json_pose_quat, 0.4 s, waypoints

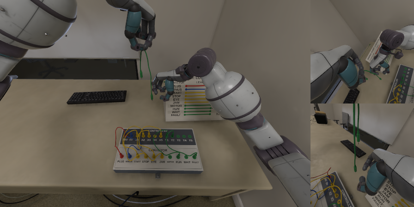R 653 -17 248, -20 31 -93, 83 56 0, 12, tips 24 35 133, 26 81 135, 9 54 93. L 645 43 477, 0 0 -100, -81 58 0, 0, tips 24 -48 134, 28 -65 135, 9 -56 79. Base. Head 0 45. Camera 225 0 628, 71 0 -71, 0 -100 0
{"right": {"position": [0.653, -0.017, 0.248], "rotation": [0.164, -0.463, -0.867, -0.089], "gripper": 0.012, "thumb": [0.024, 0.035, 0.133], "index": [0.026, 0.081, 0.135], "middle": [0.009, 0.054, 0.093]}, "left": {"position": [0.645, 0.043, 0.477], "rotation": [0.001, 0.457, -0.889, 0.000], "gripper": 0.000, "thumb": [0.024, -0.048, 0.134], "index": [0.028, -0.065, 0.135], "middle": [0.009, -0.056, 0.079]}, "base": [0.000, 0.000, 0.000], "head": [-0.001, 0.787]}

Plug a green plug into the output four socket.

{"right": {"position": [0.653, -0.018, 0.248], "rotation": [0.160, -0.465, -0.866, -0.087], "thumb": [0.024, 0.034, 0.133], "index": [0.027, 0.082, 0.135]}, "left": {"position": [0.645, 0.043, 0.478], "thumb": [0.024, -0.052, 0.132], "index": [0.028, -0.062, 0.134]}, "base": [-0.008, 0.000, 0.000]}
